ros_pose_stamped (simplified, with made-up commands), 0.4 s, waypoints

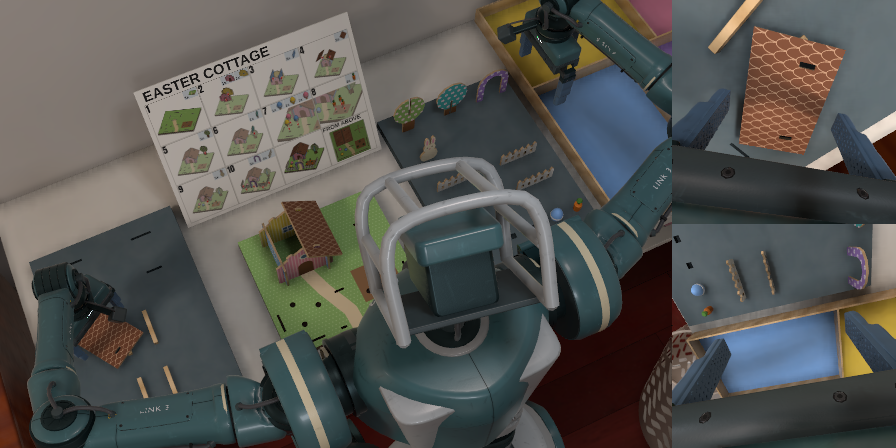R 450 -420 246, 0 0 -100, 100 0 0, 110. L 415 479 55, 0 -7 -100, -56 82 -6, 98. Base. Camera -360 291 1614, 45 -16 -88, -41 -91 -4
right_pose: {position: {x: 0.4501, y: -0.4201, z: 0.2462}, orientation: {x: -0.707, y: -0.708, z: 0.000, w: 0.002}}
right_gripper: {position: 0.1100}
left_pose: {position: {x: 0.4153, y: 0.4787, z: 0.0546}, orientation: {x: 0.294, y: -0.955, z: 0.033, w: 0.009}}
left_gripper: {position: 0.0978}
base: {forward: 0.0000, left: 0.0000, turn_left: 0.000}

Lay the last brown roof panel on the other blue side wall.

right_pose: {position: {x: 0.4501, y: -0.4203, z: 0.2461}, orientation: {x: -0.707, y: -0.707, z: 0.000, w: 0.002}}
left_pose: {position: {x: 0.4157, y: 0.4789, z: 0.0355}, orientation: {x: 0.293, y: -0.955, z: 0.040, w: 0.014}}
base: {forward: 0.0001, left: 0.0000, turn_left: 0.000}
